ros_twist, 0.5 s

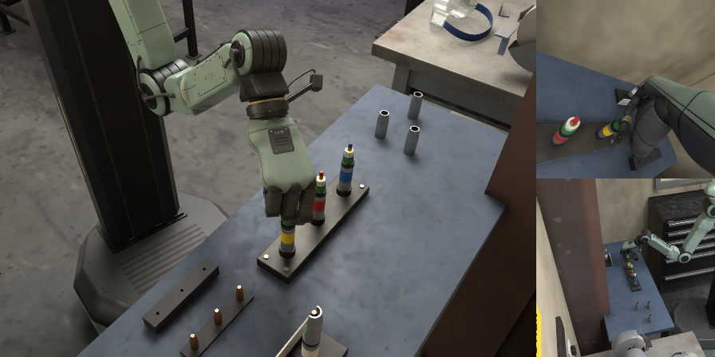R 643 13 129, 4 -9 -99, 95 -31 7, 4, tips 23 38 129, 24 70 130, 8 53 80, -13 50 72. Base. Camera 1077 -351 767, -57 43 -70, 60 80 0

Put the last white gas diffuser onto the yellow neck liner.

twist: {linear: {x: -0.003, y: 0.002, z: -0.011}, angular: {x: 0.00, y: 0.00, z: 0.00}}
gripper: {position: 0.000}
thumb: {thumb_x: -0.001, thumb_y: 0.004, thumb_z: -0.001}
index: {index_x: -0.001, index_y: -0.004, index_z: -0.001}
middle: {middle_x: 0.000, middle_y: 0.002, middle_z: -0.007}
ring: {ring_x: 0.000, ring_y: 0.001, ring_z: -0.005}
cmd_vel: {linear: {x: 0.000, y: 0.000}, angular: {z: 0.000}}
